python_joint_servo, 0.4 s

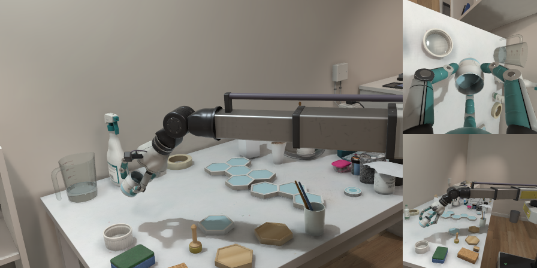R joints -34 167 167 0 -48 55, 831 518 154, 56 37 -75, 81 -45 38, 48, tips 0 -33 146, 27 15 146, -28 16 146. Torso joints 618. Camera -177 921 615, 81 -51 -30, -55 -83 -8
arm.servo_j([-0.586, 0.167, 0.167, -0.004, -0.842, 0.968])
arm.gripper.move(0.048)
arm.move_thumb(0.000, -0.033, 0.146)
arm.move_index(0.027, 0.015, 0.146)
arm.move_middle(-0.028, 0.016, 0.146)
torso.move(0.618)

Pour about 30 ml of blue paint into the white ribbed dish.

arm.servo_j([-0.650, 0.181, 0.181, 0.009, -0.751, 1.024])
arm.gripper.move(0.033)
arm.move_thumb(0.000, -0.024, 0.144)
arm.move_index(0.016, 0.010, 0.143)
arm.move_middle(-0.015, 0.009, 0.142)
torso.move(0.616)
